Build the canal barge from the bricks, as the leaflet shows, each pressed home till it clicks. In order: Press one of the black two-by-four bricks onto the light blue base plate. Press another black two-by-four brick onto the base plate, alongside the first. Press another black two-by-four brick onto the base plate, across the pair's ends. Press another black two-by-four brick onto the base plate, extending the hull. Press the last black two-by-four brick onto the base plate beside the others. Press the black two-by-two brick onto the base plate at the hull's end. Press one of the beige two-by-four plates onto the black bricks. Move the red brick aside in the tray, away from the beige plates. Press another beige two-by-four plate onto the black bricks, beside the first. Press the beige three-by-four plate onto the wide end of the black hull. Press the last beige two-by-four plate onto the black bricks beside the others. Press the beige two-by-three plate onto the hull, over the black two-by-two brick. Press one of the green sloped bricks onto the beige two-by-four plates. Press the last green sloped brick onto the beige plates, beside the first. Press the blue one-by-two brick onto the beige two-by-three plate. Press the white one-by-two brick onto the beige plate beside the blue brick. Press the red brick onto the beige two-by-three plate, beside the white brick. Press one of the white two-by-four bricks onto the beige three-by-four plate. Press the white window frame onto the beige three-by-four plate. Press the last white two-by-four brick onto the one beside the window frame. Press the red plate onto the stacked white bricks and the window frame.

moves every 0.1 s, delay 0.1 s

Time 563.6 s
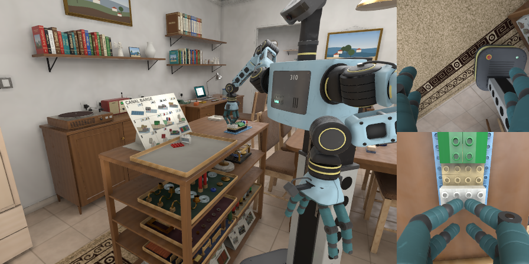C515 R551583609500600500577500436000t519494632i519509631m481511631r481489631e591476567 L567583357503600498471502596112t519566631i519434631m481434631r481566631e633510335

Rm500495500r500505500
Rt500502499m500495500r500505500
Rt500505498i500493497m500496498r500504498
Rt500510495i500485492m500488494r500512494
Rt500515492i500477487m500480489r500519489
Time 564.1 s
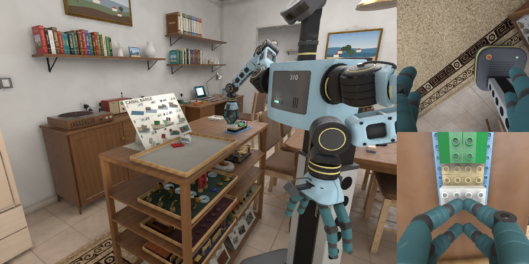C515 R551583609500600500577500436000t519495631i519506632m481506631r481494631e591476567 L567583357503600498471502596112t519566631i519434631m481434631r481566631e633510335

Rt500523485i500466476m500470479r500530479
R499501498i500466475m500470478r500530478
R499503499r500530479
R499506499
R499508499
R499510499
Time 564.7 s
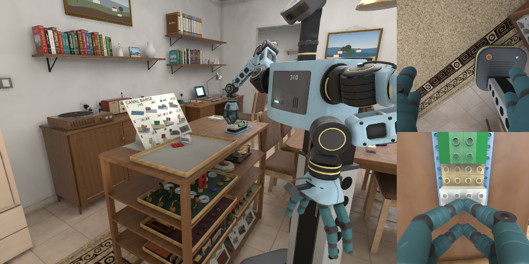C515 R551584610500600500577500436000t519496630i519506632m481504630r481495630e591476567 L567583357503600498471502596112t519566631i519434631m481434631r481566631e633510335

R499511499i500466476
R499512499
R498512500
R498512500
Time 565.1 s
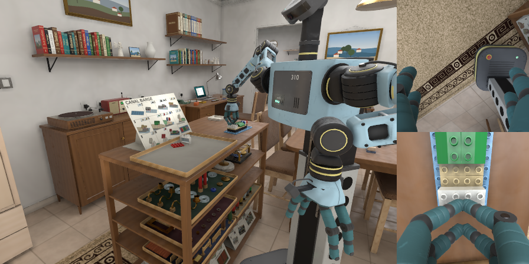C515 R552585609501600501577500436000t519495631i519505631m481504630r481495630e590477568 L567583356503600499471502596112t519566631i519434631m481434631r481566631e633510335

R498512500t500523486i500468477
hold
R498513500
R498513500
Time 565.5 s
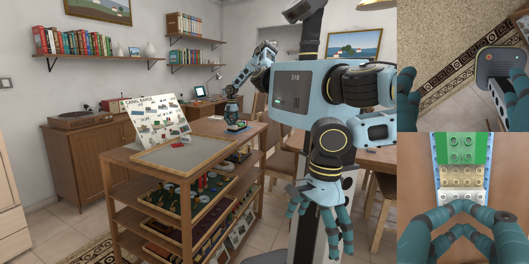C515 R552586609501600501577500436000t519495631i519504630m481504630r481495630e589477569 L567583356503600499471502596112t519566631i519434631m481434631r481566631e633510335

R498514500
hold
R498514500498500501500
hold
Ri500468479
hold
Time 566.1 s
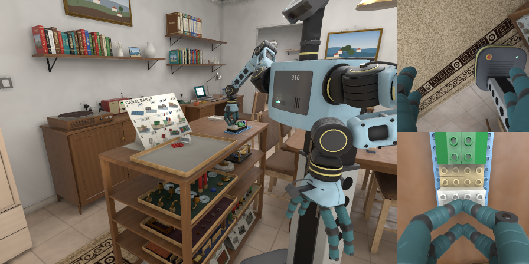C515 R552586609502600502576500436000t518495630i519504629m481504630r481495630e588477569 L567583356503600499471502596112t519566631i519434631m481434631r481566631e633510335

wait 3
R499506500499500501500
R499507500498500502500
R498501499
R497492498
R492482494498499502500i500467478
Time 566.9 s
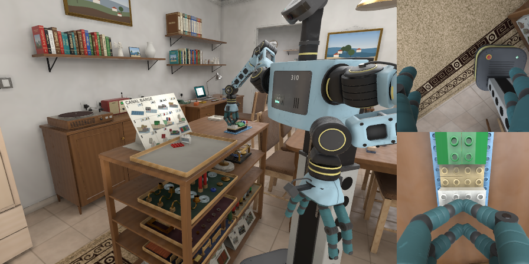C515 R551586609502600501576499435000t518496630i519505630m481504630r481495630e589477568 L567583357503600499471502596112t519566631i519434631m481434631r481566631e633510335

R486472489498499502500t500522487i500467478m500471480
R475469479497498502500t500515491i500476484m500479486r500522486
R464472471497498502500t500502498i500492495m500494496r500506496
R455482466496497502500t500486501i500512500m500513501r500487501
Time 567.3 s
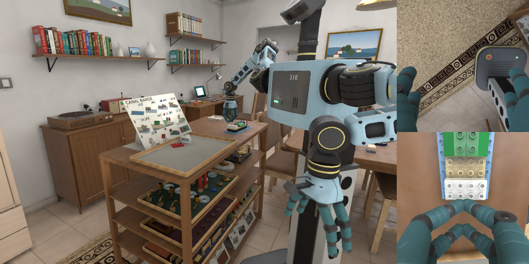C515 R548579608500600499577499436000t519496630i519505631m481505630r481495630e591473565 L567583357503600498471502596112t519566631i519434631m481434631r481566631e633510335

R451490465496496502500t500493501i500507500m500507501r500493501e488504507
R449496463495496502500t500483500i500518500m500518501r500483501
R448498462495496503500t500495500i500507501m500507501r500494501
R448498461495496503500t500485500i500516500m500516500r500485500
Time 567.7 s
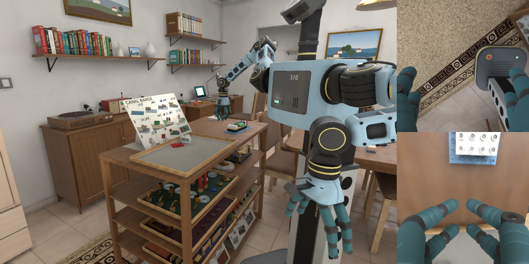C515 R534574597498600495579498439013t519485631i519514631m481514631r481486631e586472566 L566583357503600498471502596112t519566631i519434631m481434631r481566631e633510335

R448498461495496504500t500496500i500505500m500505500r500494500
R448499461495496504500t500485500i500516500m500516500r500484500
R448501460495496504500t500496500i500505500m500505500r500495500
R448503460495496504500t500486500i500515500m500515500r500485500
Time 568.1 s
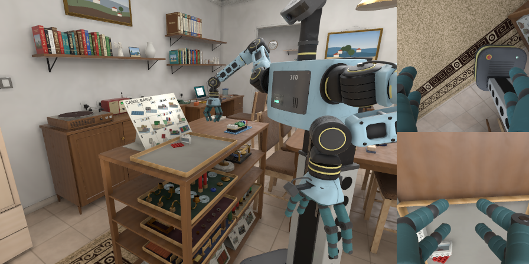C515 R518573585496599490582498443036t519473631i519526631m481526631r481474631e579474569 L567583357503600498471502596112t519566631i519434631m481434631r481566631e633510335

R448505460495497504500t500496500i500505500m500505500r500495500e476522513
R448506460495497504500t500487500i500514500m500514500r500486500
R448507460495497504500
R449509461495496504500
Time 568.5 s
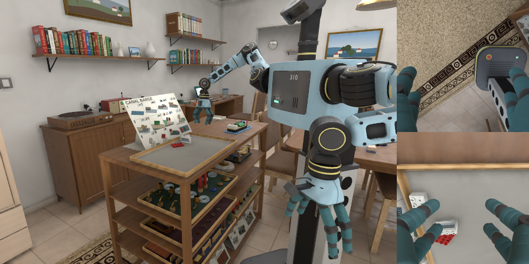C515 R502574573493599485584498446059t519462631i519537631m481537632r481463631e570479572 L567583357503600498471502596112t519566631i519434631m481434631r481566631e633510335

R449510463496496504500
R454511466496497503500
R459512470497497503500
R467513476
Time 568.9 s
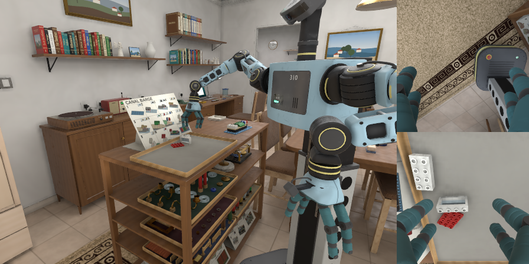C515 R486577562490597479587498450074t519455631i519545631m481545631r481455631e559489575 L567583357503600498471502596112t519566631i519434631m481434631r481566631e633510335

R475514481498498502500
R483513486
R490512491
R494508494500500501500
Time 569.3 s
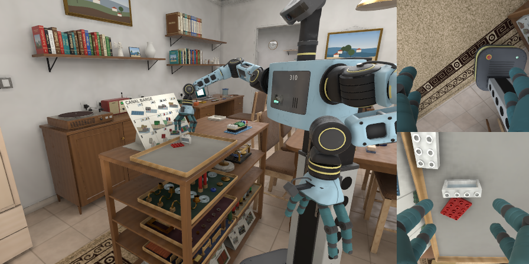C515 R477580555489597477588498452074t519455631i519545631m481545631r481455631e553497576 L567583357503600498471502596112t519566631i519434631m481434631r481566631e633510335

hold
hold
hold
hold
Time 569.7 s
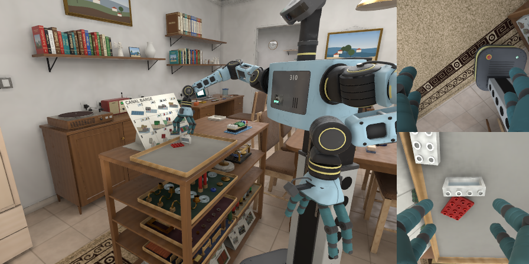C515 R476582554488596476588499452074t519455631i519545631m481545631r481455631e552499576 L567583357503600498471502596112t519566631i519434631m481434631r481566631e633510335

hold
R499502498
hold
hold
R498502498
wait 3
R500502498
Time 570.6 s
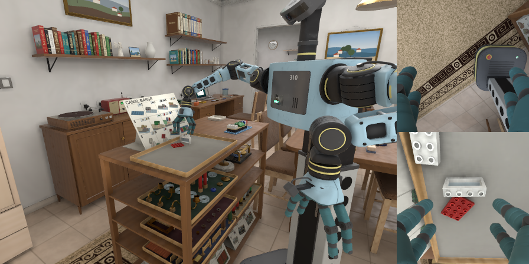C515 R476582554488596476588499452074t519455631i519545631m481545631r481455631e552499576 L567583357503600498471502596112t519566631i519434631m481434631r481566631e633510335

R501504497
R501508497
R500512496
R500516496
R499517497501500500500
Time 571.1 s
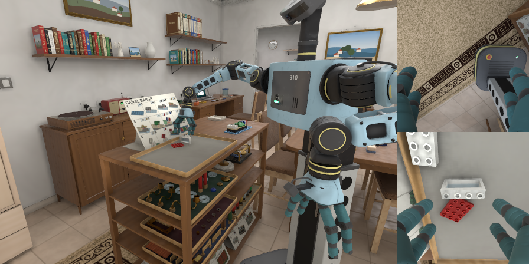C515 R477584554488596476588499452074t519455631i519545631m481545631r481455631e551500576 L567583357503600498471502596112t519566631i519434631m481434631r481566631e633510335

R499518497
R499518497
R499518498
R499516498
